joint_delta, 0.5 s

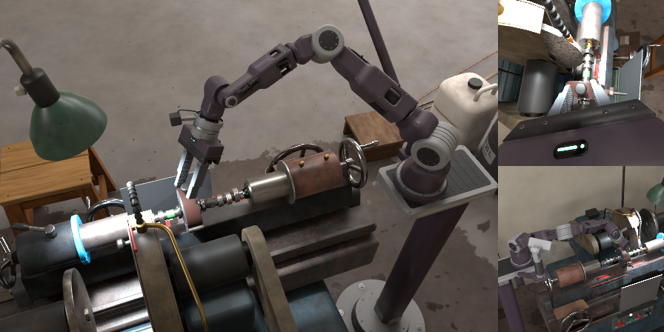R joints 55 59 64 82 -40 43 -9, 657 -165 997, 45 28 -85, 30 -94 -15, 44. Camera 754 558 1928, -22 -61 -77, -94 33 0

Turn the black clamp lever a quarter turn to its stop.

R511491504504505500498499
